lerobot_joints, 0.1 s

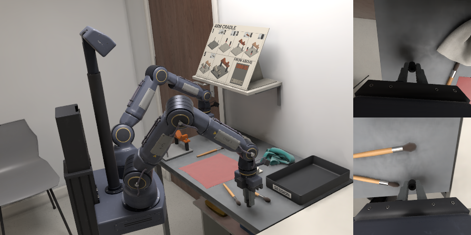R joints 19 28 3 99 -27 50 -14, 454 -348 41, 0 0 -100, 26 -97 0, 18. L joints -1 41 -23 78 -5 57 1, 540 351 47, 0 0 -100, 26 -97 0, 18. Torso joints 430. Base. Camera -104 -1548 913, 23 91 -35, 95 -28 -11
{"right_j1.pos": 18.6, "right_j2.pos": 28.0, "right_j3.pos": 2.8, "right_j4.pos": 99.2, "right_j5.pos": -27.2, "right_j6.pos": 49.9, "right_j7.pos": -13.9, "right_grip.pos": 17, "left_j1.pos": -0.6, "left_j2.pos": 41.3, "left_j3.pos": -23.5, "left_j4.pos": 78.1, "left_j5.pos": -4.5, "left_j6.pos": 56.9, "left_j7.pos": 0.7, "left_grip.pos": 17, "t1.pos": 430.3, "forward.pos": 0.0, "left.pos": 0.0, "turn_left.pos": 0.0}

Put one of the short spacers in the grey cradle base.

{"right_j1.pos": 17.6, "right_j2.pos": 26.1, "right_j3.pos": 3.4, "right_j4.pos": 99.3, "right_j5.pos": -26.7, "right_j6.pos": 52.2, "right_j7.pos": -14.0, "right_grip.pos": 10, "left_j1.pos": -2.5, "left_j2.pos": 36.6, "left_j3.pos": -24.4, "left_j4.pos": 84.1, "left_j5.pos": -5.8, "left_j6.pos": 55.8, "left_j7.pos": 1.4, "left_grip.pos": 9, "t1.pos": 430.3, "forward.pos": 0.0, "left.pos": 0.0, "turn_left.pos": 0.0}
